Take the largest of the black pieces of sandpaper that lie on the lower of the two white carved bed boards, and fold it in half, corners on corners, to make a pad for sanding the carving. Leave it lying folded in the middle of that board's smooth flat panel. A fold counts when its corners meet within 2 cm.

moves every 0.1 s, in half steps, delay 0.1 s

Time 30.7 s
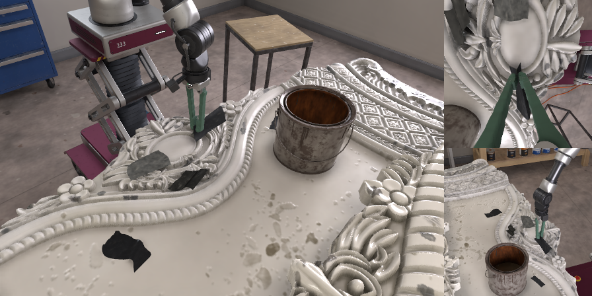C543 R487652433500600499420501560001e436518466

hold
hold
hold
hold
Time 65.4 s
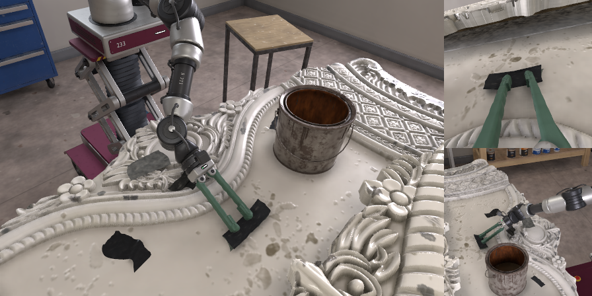C543 R517662357564548440431501428031e472583473

hold
R495512503
R495514503501500502493
hold
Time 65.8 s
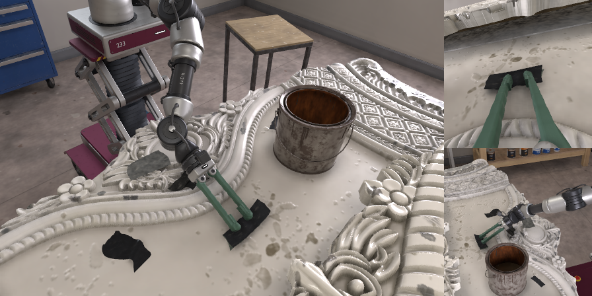C543 R517662357564548440431501427024e472583473

R493512504
hold
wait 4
R496498504501500502503
R495494503
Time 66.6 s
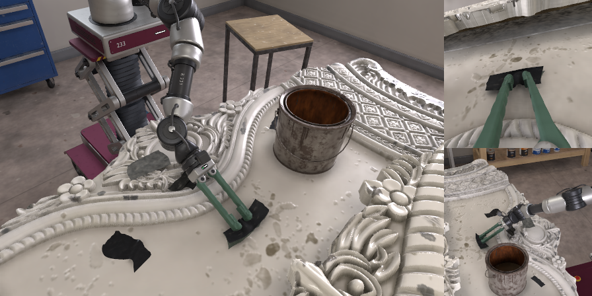C543 R517662357564547440431501427021e473583473

R495486503501500502500
R493474508501500502507
R487464515
R482464518500500500500
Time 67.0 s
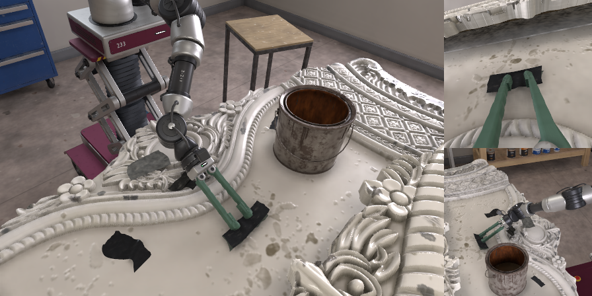C543 R517658358564549440431500427031e474578475

R486476512
hold
hold
hold
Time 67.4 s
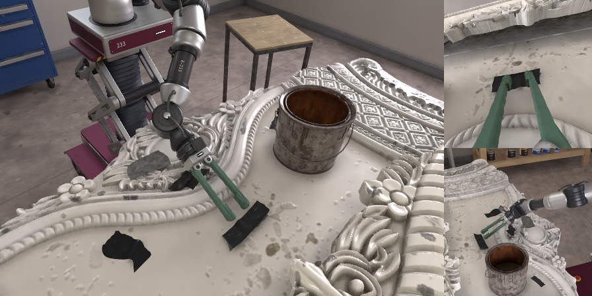C543 R515654359564548440431500427031e476575475

R528492533
R554490558498498501500
R547496546
R517508512
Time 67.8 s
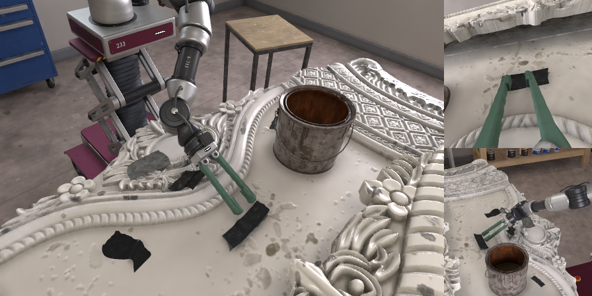C543 R522653367564548440432499427031e482574482

R502508499502500499500
R501502502
hold
hold
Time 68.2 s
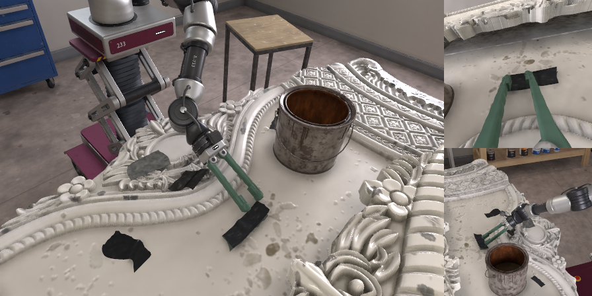C543 R524655366564548440432500427031e481575482

hold
hold
R497500504
R499506503
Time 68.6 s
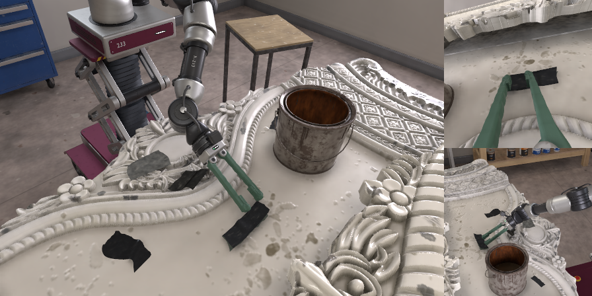C543 R523655366564548440432500427031e481575481

R499508503
R499510503
R499508503
R499510503
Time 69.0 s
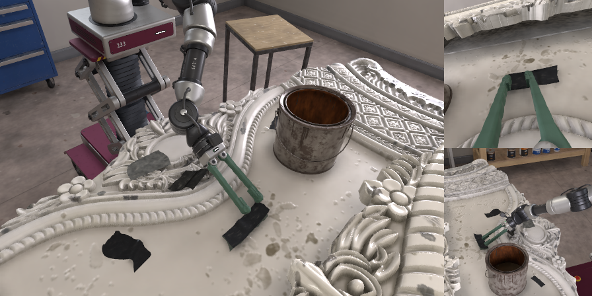C543 R524657366564548440432500427031e481577481

R499508503
R499510503
R501510502
R499510503
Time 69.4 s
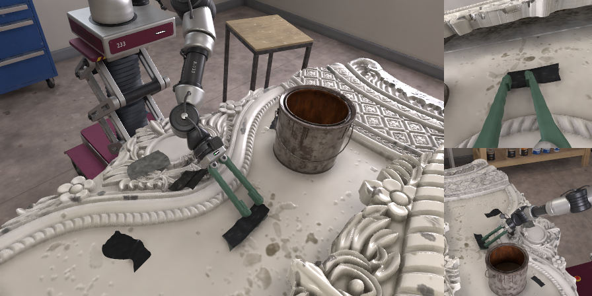C543 R524660366564548440432500427031e480579480

R499508503
R497508504
R497508504
R497510504
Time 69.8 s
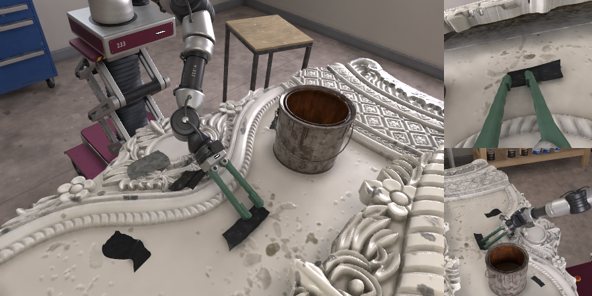C543 R524662366564548440432500427031e479581480

R497512504
R497498504
hold
hold
